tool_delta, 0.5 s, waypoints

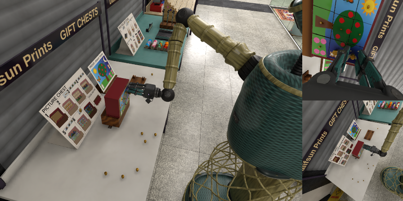R -81 784 1003, -97 0 23, 1 -100 0, 26. Base. Camera 987, 3 66 75, 100 -5 0

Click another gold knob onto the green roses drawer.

R496497478501503498500 B500500500
